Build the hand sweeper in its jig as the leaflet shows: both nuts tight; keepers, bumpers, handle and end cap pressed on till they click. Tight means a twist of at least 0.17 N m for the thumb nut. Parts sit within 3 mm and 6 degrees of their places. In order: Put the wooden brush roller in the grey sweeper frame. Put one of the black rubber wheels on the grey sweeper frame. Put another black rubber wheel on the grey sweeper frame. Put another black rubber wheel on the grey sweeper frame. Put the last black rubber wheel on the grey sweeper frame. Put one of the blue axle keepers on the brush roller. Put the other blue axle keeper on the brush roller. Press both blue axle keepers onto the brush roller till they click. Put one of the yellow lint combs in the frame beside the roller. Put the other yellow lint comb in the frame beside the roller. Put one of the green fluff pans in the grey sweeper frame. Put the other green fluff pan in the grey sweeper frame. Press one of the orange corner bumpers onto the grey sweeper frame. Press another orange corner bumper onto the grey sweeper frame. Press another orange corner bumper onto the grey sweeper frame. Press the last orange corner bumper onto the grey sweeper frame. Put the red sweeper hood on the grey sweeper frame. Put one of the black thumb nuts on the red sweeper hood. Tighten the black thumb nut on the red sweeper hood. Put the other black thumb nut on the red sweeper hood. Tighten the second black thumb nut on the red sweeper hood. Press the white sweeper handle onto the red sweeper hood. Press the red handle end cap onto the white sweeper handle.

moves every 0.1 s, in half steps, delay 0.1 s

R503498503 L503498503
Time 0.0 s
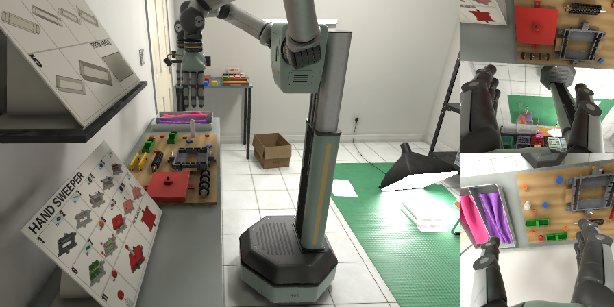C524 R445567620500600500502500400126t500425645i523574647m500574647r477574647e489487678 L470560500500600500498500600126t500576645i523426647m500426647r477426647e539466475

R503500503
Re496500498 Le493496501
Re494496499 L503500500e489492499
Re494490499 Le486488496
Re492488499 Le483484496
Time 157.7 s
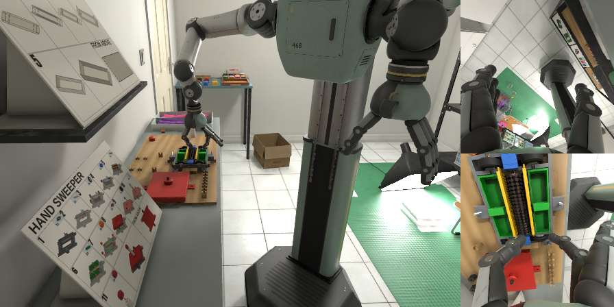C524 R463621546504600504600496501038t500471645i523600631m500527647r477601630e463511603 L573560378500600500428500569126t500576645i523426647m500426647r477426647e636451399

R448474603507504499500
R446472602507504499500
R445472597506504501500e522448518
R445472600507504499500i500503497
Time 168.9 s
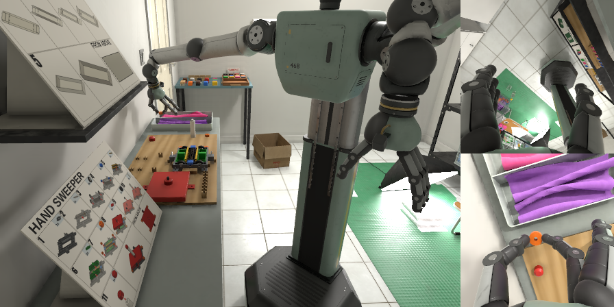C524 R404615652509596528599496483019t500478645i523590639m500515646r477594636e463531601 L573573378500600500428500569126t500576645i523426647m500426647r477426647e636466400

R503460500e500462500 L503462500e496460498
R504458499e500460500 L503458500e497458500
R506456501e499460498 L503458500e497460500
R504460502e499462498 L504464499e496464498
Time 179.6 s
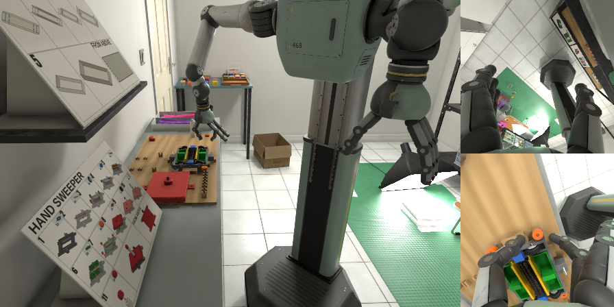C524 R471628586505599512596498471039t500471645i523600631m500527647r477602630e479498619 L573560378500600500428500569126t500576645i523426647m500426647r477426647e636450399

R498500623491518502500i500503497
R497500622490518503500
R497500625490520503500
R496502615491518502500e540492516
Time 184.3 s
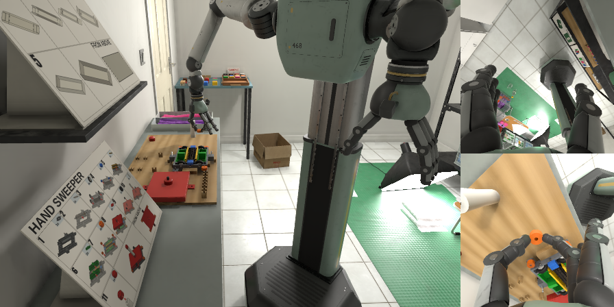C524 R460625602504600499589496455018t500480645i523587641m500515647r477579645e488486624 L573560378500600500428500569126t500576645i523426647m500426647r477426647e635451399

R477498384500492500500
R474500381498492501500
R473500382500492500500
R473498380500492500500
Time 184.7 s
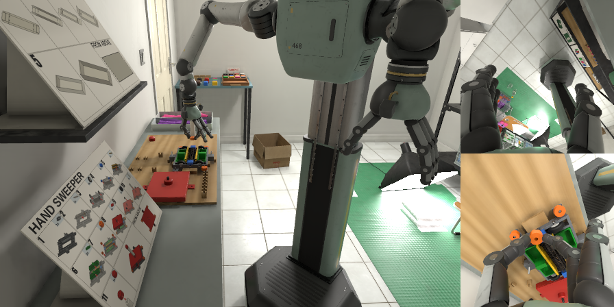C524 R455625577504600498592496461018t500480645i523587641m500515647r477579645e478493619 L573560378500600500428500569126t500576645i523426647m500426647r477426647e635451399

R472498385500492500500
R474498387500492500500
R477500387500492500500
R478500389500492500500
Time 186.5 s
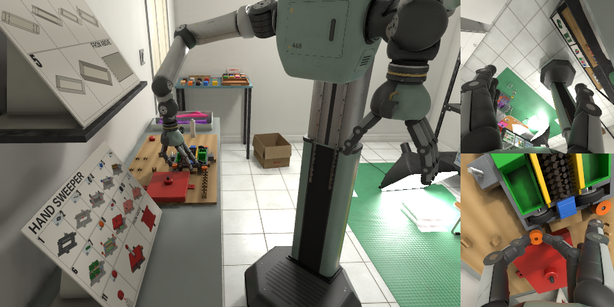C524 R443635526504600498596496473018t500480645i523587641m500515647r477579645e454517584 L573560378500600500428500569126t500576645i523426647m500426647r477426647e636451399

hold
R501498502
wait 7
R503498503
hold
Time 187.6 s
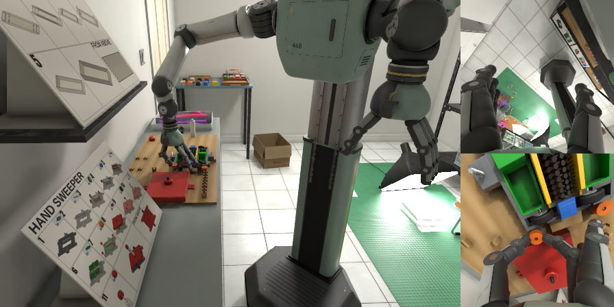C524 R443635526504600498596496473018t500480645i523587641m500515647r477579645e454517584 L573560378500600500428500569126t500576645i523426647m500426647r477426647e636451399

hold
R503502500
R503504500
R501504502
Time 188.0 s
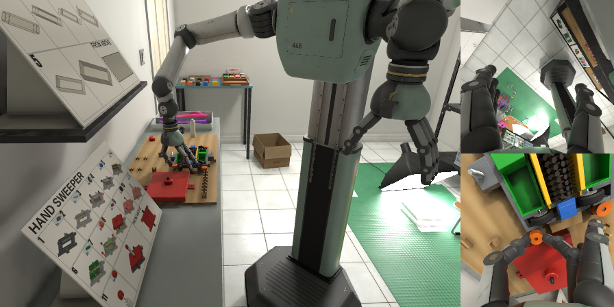C524 R443635526504600498596496473018t500480645i523587641m500515647r477579645e454517584 L573560378500600500428500569126t500576645i523426647m500426647r477426647e636451399

R501504502
hold
hold
hold
R501492502
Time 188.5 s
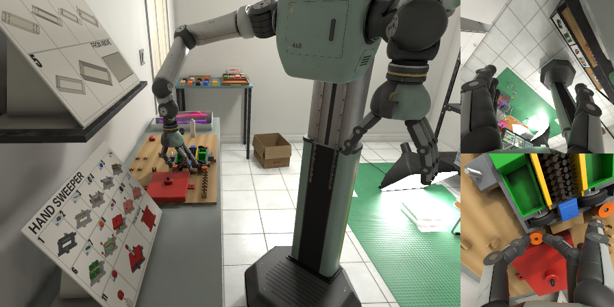C524 R443636526504600498596496473018t500480645i523587641m500515647r477579645e454518584 L573560378500600500428500569126t500576645i523426647m500426647r477426647e636451399

R500486500
R500488500
R503494500503500500500
hold
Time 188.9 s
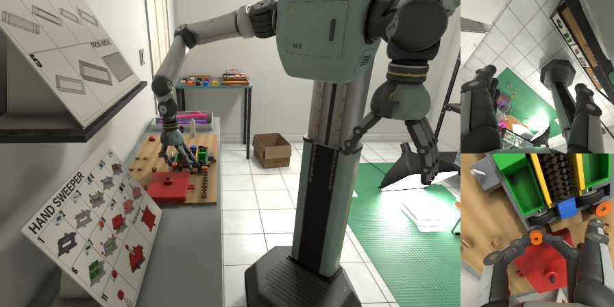C524 R443634526504600499596496473018t500480645i523587641m500515647r477579645e454517585 L573560378500600500428500569126t500576645i523426647m500426647r477426647e636451399

R503500500500498500500
R503502500
R501504502
R501504502
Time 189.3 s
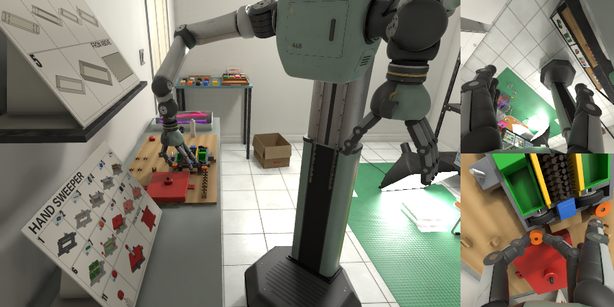C524 R443635526504600499596496474018t500480645i523587641m500515647r477579645e454517584 L573560378500600500428500569126t500576645i523426647m500426647r477426647e636451399

R503504503
R503502500
hold
hold
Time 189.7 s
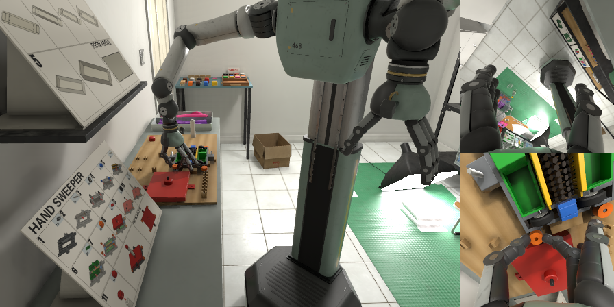C524 R443636526504600499596496474018t500480645i523587641m500515647r477579645e454518584 L573560378500600500428500569126t500576645i523426647m500426647r477426647e636451399

R501498502
hold
R501502502506502501500
R500506500508502501500
R502508499
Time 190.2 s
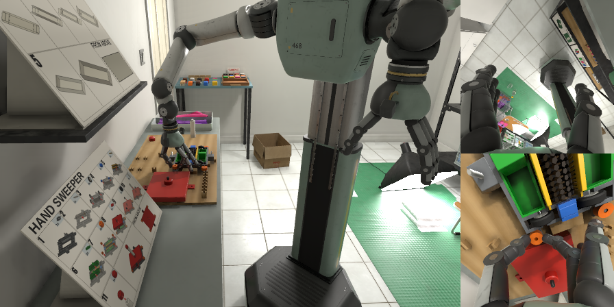C524 R443636526504600502596497473018t500480645i523587641m500515647r477579645e453518583 L573560378500600500428500569126t500576645i523426647m500426647r477426647e636451399

R502508499
R501506502
R501504502
hold
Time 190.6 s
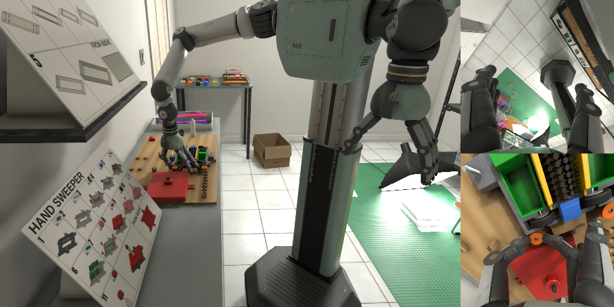C524 R443638526504600503596497472018t500480644i523587641m500515647r477579645e453519581 L573560378500600500428500569126t500576645i523426647m500426647r477426647e636451399

R501502502
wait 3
R501502502
hold
hold
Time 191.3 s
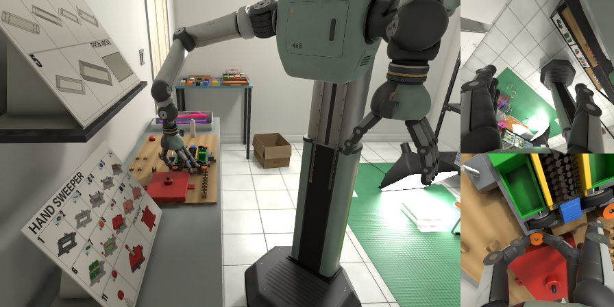C524 R443638526504600503596497472018t500480644i523587641m500515647r477579645e453520580 L573560378500600500428500569126t500576645i523426647m500426647r477426647e636451399

R501502502
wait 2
R501500502502500499500t500503499i500501500m500494498
Rt500499500m500499500
R500498500m500501500
R500494500
R503480500t500499500m500501500
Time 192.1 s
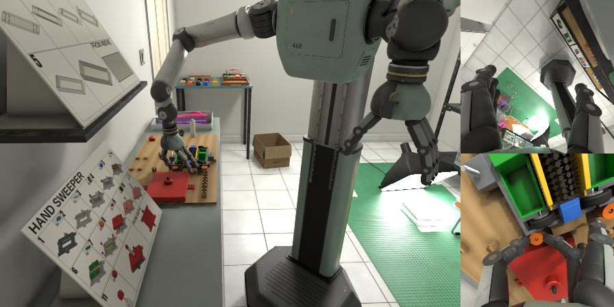C524 R443638526505600504596497472020t500479644i523587641m500516647r477579645e453520580 L573560378500600500428500569126t500576645i523426647m500426647r477426647e636451399

R503464500498502501500t500499500
R503456497498506501500t500495500m500505500r500503499
R501460492499514498500t500491500i500508495m500510500r500513493
R500466474496532498500t500488500i500511492m500513499r500516490
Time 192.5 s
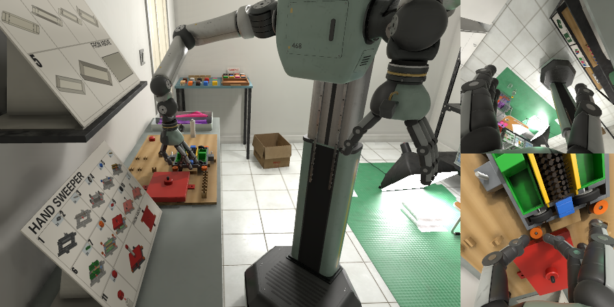C524 R443632526504600503596497471023t500478645i523588641m500518647r477579645e453517583 L573560378500600500428500569126t500576645i523426647m500426647r477426647e636451399

R497470456492552496500r500516489
R498478442491572495500t500494500i500508493m500507500r500511492
R497482430488586495500t500498500i500506495r500509493
R497484427488590495500e493506479
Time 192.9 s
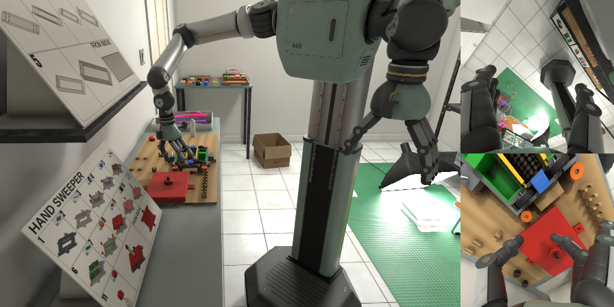C524 R442626517506600496578492438045t500467645i523598633m500530646r477597634e453517582 L573560378500600500428500569126t500576645i523426647m500426647r477426647e636451399

R497482427488590495500e493504479
R497488437488578495500r500502498
R500498450489564496500
R500514469493544498500
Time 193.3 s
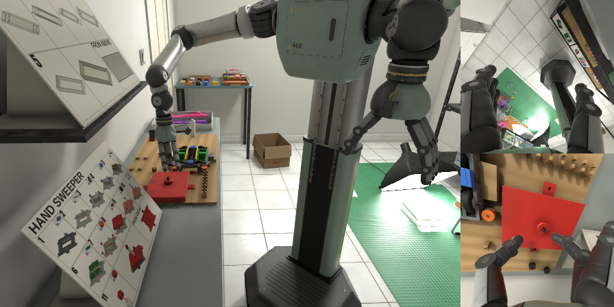C524 R441623501504599483525483405047t500467645i523603629m500532647r477602630e452518578 L573560378500600500428500569126t500576645i523426647m500426647r477426647e636450399

R501528486496522498500
R501532494497508500500
R501528502
R501516502
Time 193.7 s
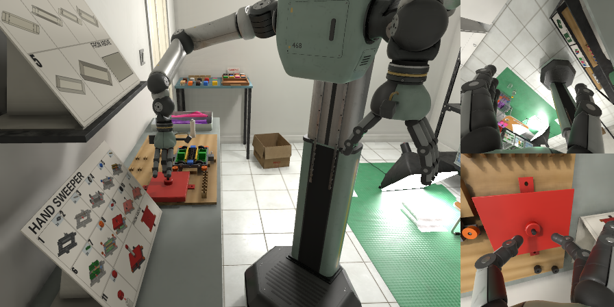C524 R441628496501598480504480402047t500467645i523603629m500532647r477602629e452522576 L573560378500600500428500569126t500576645i523426647m500426647r477426647e636451399

hold
hold
hold
hold
hold
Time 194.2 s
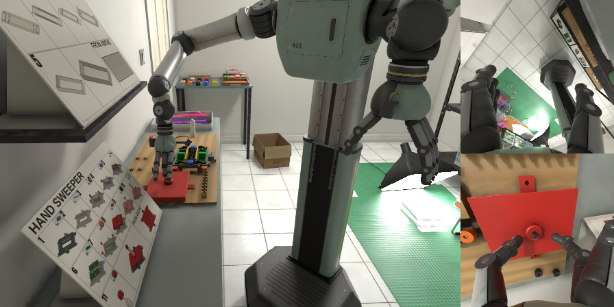C524 R441630496501598479504479402047t500467645i523603629m500532647r477603629e452523575 L573560378500600500428500569126t500576645i523426647m500426647r477426647e636451399

hold
R501514502t500503500m500496500
R503530503500502500500t500505500m500495500
R503532503m500495500
R501520502t500505500m500495500
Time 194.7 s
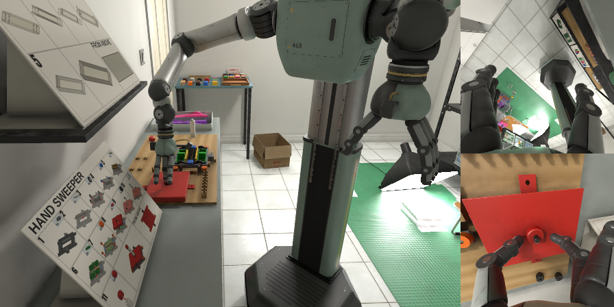C524 R441635497501598480503479402042t500469645i523603629m500528647r477603629e452524574 L573560378500600500428500569126t500576645i523426647m500426647r477426647e636451399

R501510502t500505500m500495500
Rm500495500
Rt500503501m500495500
Rt500503501m500495500
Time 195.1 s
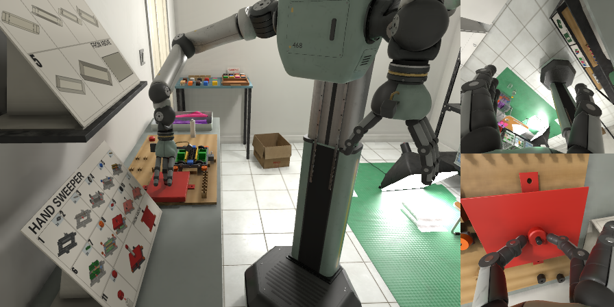C524 R441636497501598480503480402032t500474644i523603629m500523647r477603629e452526574 L573560378500600500428500569126t500576645i523426647m500426647r477426647e636451399

Rt500503501m500500499
Rt500500501m500501500
Rt500504499i500499501m500490497r500498502
Rt500509497i500496503m500480493r500495504
Rt500514495i500493506m500473489r500494505
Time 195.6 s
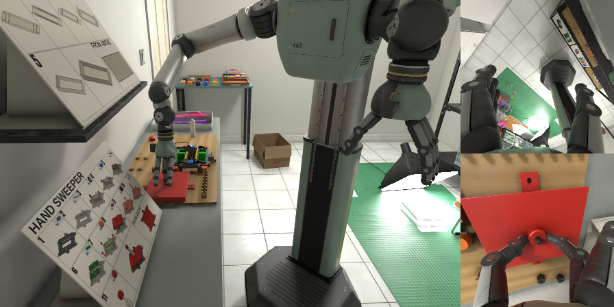C524 R441636497501598480503480402027t500477644i523602630m500522647r477602630e452526573 L573560378500600500428500569126t500576645i523426647m500426647r477426647e636451399

Ri500493505m500475490r500494505
Ri500494505r500494505
R504502502i500494505m500477491r500494505
R504490502i500493504r500493505
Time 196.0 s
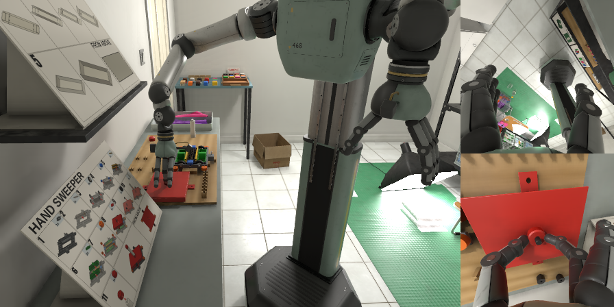C524 R441636496501598480503480402025t500477644i523595636m500520646r477595635e452526574 L573560378500600500428500569126t500576645i523426647m500426647r477426647e636451399

R504476502i500494504r500493504
R502466506t500512496i500495503m500482493r500494504
R505464509t500508497i500493504m500487495r500494504
R506466513t500506499i500495503m500495499r500494503
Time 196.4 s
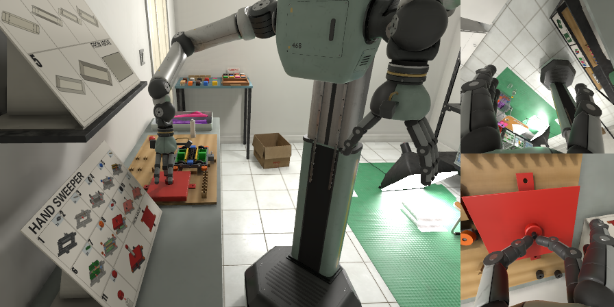C524 R441631497501598479503479402000t500486641i523588640m500503640r477588641e452524575 L573560378500600500428500569126t500576645i523426647m500426647r477426647e636451399

R505466519r500498501
R511468535t500505500m500495500
R518468556t500494504i500519486m500509506r500520486
R526472585t500497504m500506506
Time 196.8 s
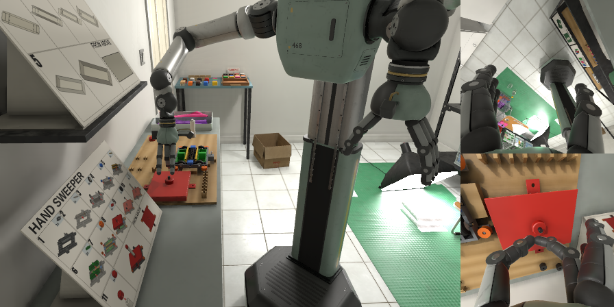C524 R443624503501598479503479402000t500488642i523584643m500502641r477585642e453519581 L573560378500600500428500569126t500576645i523426647m500426647r477426647e636451399

R532476608t500499503m500504505
R537478620500498500500t500503501m500498502
R537476620t500505500m500496500
R534478617t500506500
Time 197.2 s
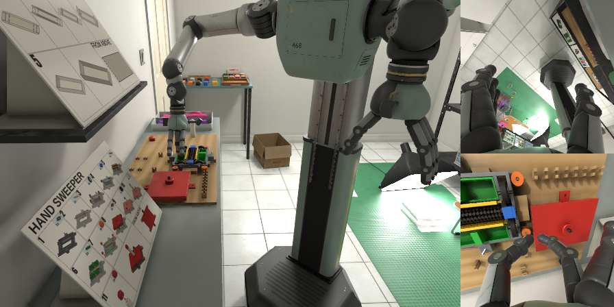C524 R450619526501598479504479402003t500486645i523602629m500507647r477602630e461509600 L573560378500600500428500569126t500576645i523426647m500426647r477426647e636451399

R533480615t500505500
R528486599t500505500e557448556
R521494579t500503499m500494498e546462540
R512508549t500509496i500496503m500485493r500498502
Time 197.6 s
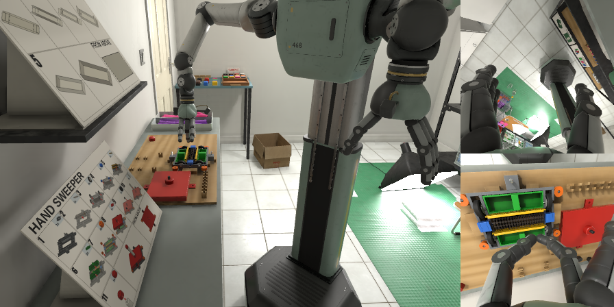C524 R455615549501598479504479402000t500491645i523602629m500506647r477602629e474495615 L573560378500600500428500569126t500576645i523426647m500426647r477426647e636450399

R509524529t500514492i500494505m500477487r500494505
R503532510t500516492i500494505m500476486r500492506
R501530502i500494505r500493506
R502518499i500494505r500494505
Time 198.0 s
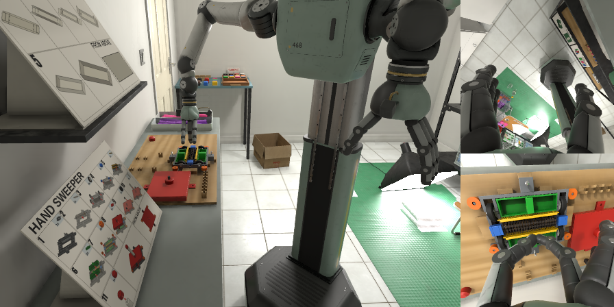C524 R457621554501598479504479402000t500492644i523597634m500504646r477596635e476493616 L573560378500600500428500569126t500576645i523426647m500426647r477426647e635450399

Ri500493505r500493505
Ri500493504
Ri500493504
Ri500493504r500496502
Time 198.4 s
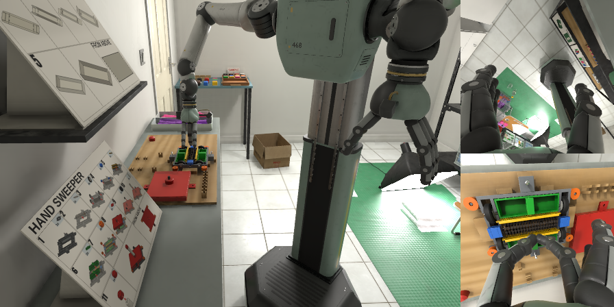C524 R456622554501598479504479402000t500492644i523589639m500504646r477589640e474495615 L573560378500600500428500569126t500576645i523426647m500426647r477426647e636450399

Ri500493504r500496502
Ri500493504r500495503
Ri500493503r500495503
hold
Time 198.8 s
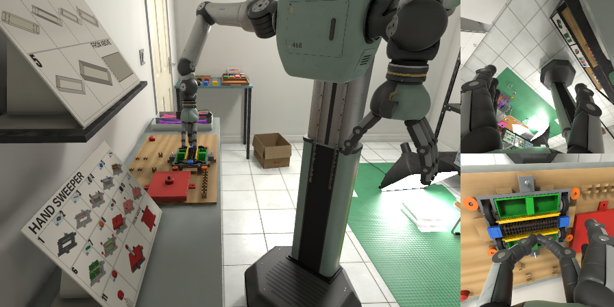C524 R456622554501598479504479402000t500492644i523581643m500504646r477584642e474495615 L573560378500600500428500569126t500576645i523426647m500426647r477426647e635450399

Rr500498501
hold
R501496502t500514493m500477487
R503482500t500505496i500507497m500488492r500506497
R503466497t500488500i500514493m500510499r500515490
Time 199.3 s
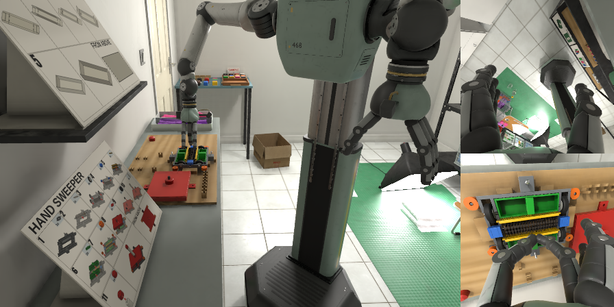C524 R456622554501598479504479402000t500492644i523577645m500504646r477582644e474495616 L573560378500600500428500569126t500576645i523426647m500426647r477426647e635450399

R501464492t500476500i500519489m500526500r500516489
R498470478503500500500t500477501i500513491m500527501
R490484451i500513490r500510492
R482500422506500501500t500491500i500509493
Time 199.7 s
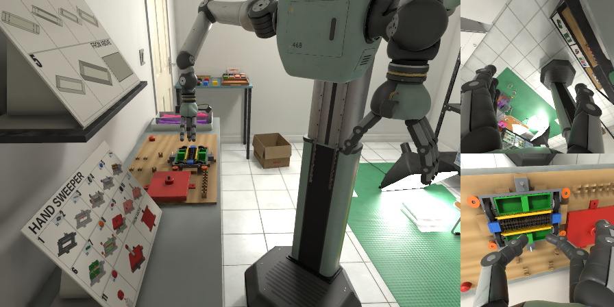C524 R456615551501598480504480402035t500473645i523595635m500525646r477597634e476493617 L573560378500600500428500569126t500576645i523426647m500426647r477426647e635450399

R475510404507500499500i500505496
R471514396508500501500i500503498
R472514391508500501500
R473514392508500501500
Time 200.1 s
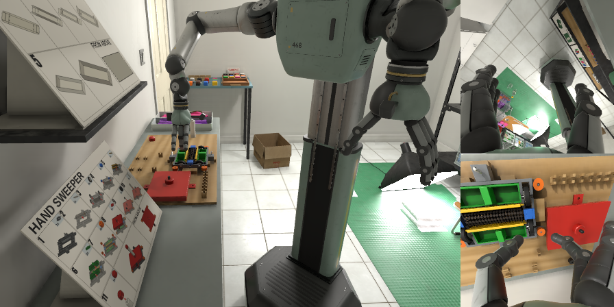C524 R450617530501599485504485401046t500467645i523602629m500531646r477602629e464504605 L572560378500600500428500569126t500576645i523426647m500426647r477426647e635450399

R476512393508500501500
R477510394507500502500e454546388
R481514404506500501500
R482520424506500501500
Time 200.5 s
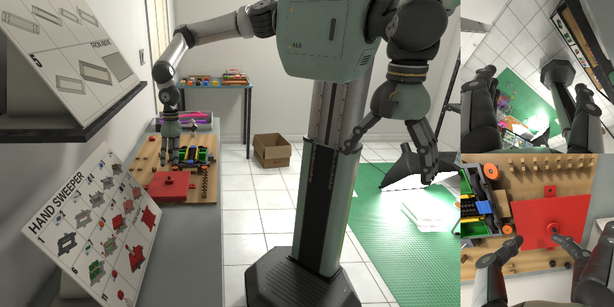C524 R445620506501600491504491401047t500467645i523603629m500531646r477602629e453517583 L573560378500600500428500569126t500576645i523426647m500426647r477426647e636450399

R490530454
R494536477501500502500
R499536493
R502528499
